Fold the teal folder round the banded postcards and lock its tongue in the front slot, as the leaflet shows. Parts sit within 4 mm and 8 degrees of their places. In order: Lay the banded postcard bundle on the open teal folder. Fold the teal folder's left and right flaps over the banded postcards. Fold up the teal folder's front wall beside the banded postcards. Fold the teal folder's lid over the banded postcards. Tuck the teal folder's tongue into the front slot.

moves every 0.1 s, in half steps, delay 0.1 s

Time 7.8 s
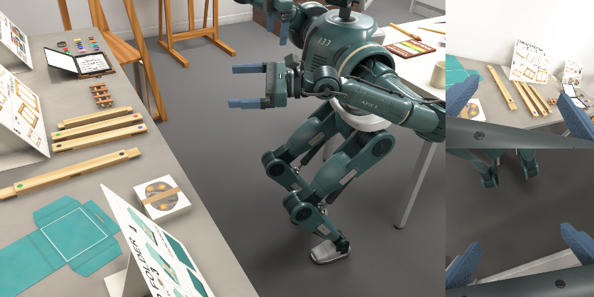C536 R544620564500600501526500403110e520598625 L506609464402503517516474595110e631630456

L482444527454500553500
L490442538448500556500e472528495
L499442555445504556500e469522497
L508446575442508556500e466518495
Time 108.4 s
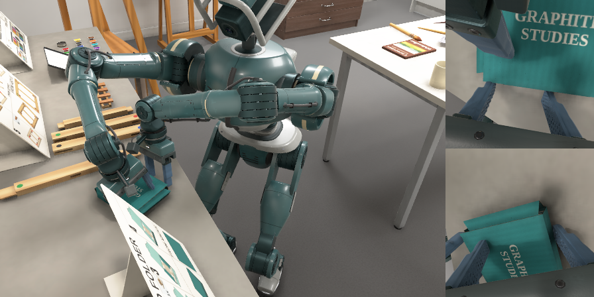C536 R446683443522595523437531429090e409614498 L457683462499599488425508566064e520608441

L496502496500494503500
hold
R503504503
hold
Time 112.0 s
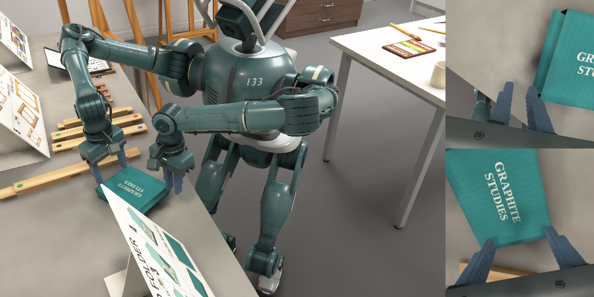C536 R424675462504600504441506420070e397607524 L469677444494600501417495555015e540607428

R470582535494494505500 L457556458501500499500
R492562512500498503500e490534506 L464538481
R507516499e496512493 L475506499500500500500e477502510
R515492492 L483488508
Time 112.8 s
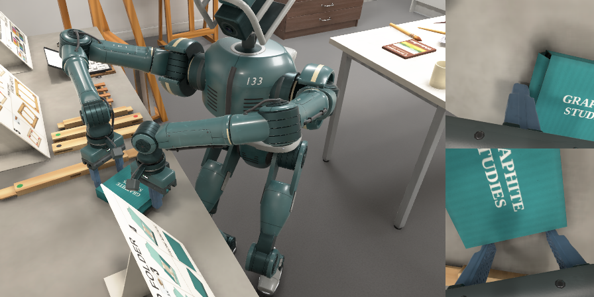C536 R422686466500600501444500417070e393614532 L459683438495600503417494555000e531614429

R512498492 L488500511
hold
hold
R494488508 L510486496
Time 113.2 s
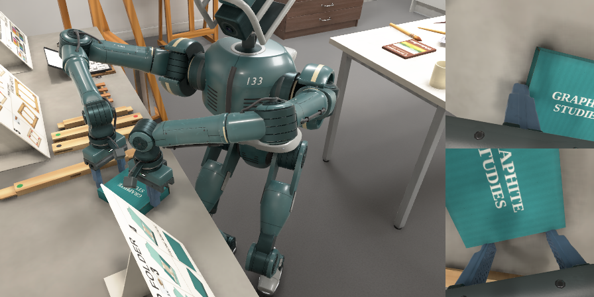C536 R423685465500600501443500418070e393613530 L457683439496600502417495555000e529614430

R483472520499500499540 L526470490501500501540
R482444534 L544444490500500500540
R491422541 L552424502500500500540
R495410545e504482555 L557412510500500500540
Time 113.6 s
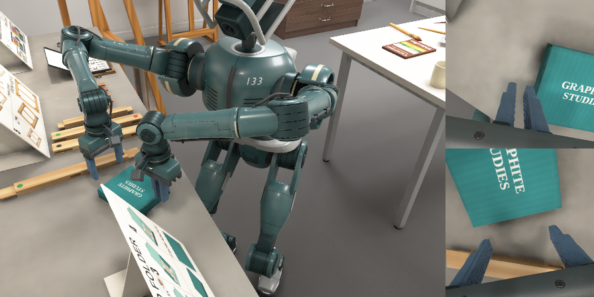C536 R420677470500600500443500418084e392613537 L464674437495600502417495555016e535610428

R496412547 L556412515500500500540e558450502
R496428538 L545426514500500500540e546458507
R497446527 L532444509501500499540e532470506
R498472515 L517472504501500499540
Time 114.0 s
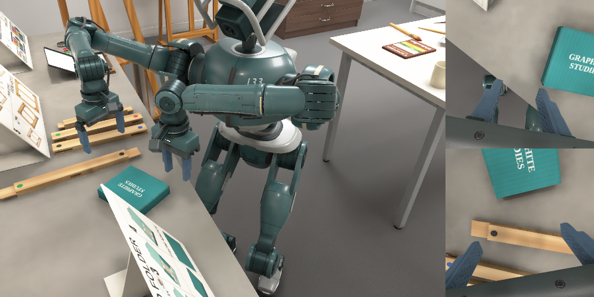C536 R420660479500600500443500418110e393610547 L474657440494600502417494555052e547600428

L506490500501500499540
R500500500 L500500500500500500540
L500502500500500500535
R500500500
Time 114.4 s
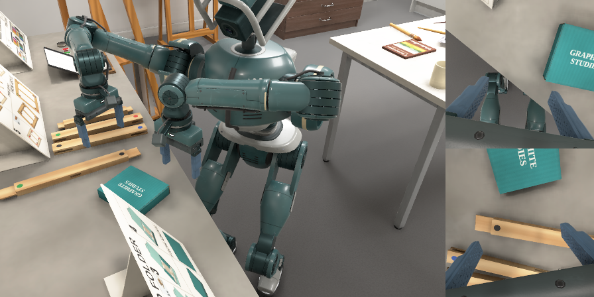C536 R419657480500600500443500418110e393610549 L476655441494600502417494555088e549598429

L500500500
hold
hold
hold
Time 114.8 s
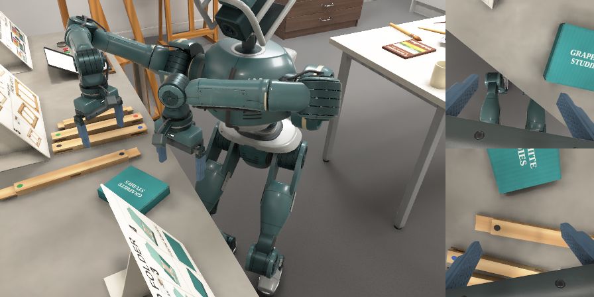C536 R419657480500600500443500418110e393610549 L476655441495600503417494555110e549598429

hold
hold
hold
hold
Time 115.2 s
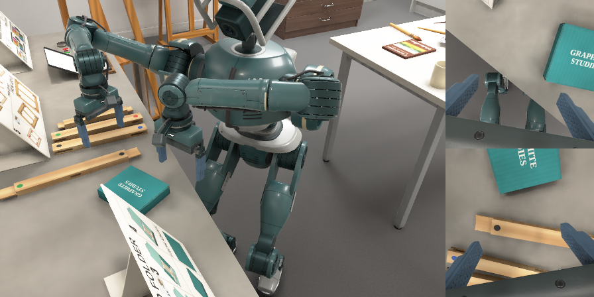C536 R419657480500600500443500418110e393610549 L476655441495600503417494555110e549598429

hold
hold
hold
hold
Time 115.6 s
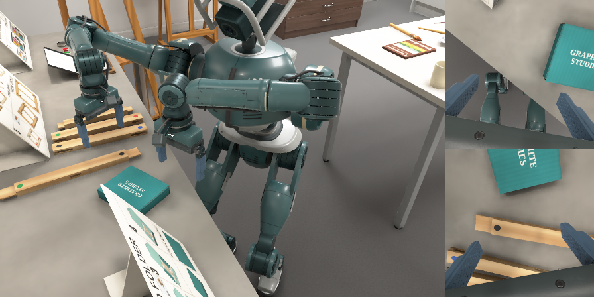C536 R419657480500600500443500418110e393610549 L476655441495600503417494555110e549598429

done
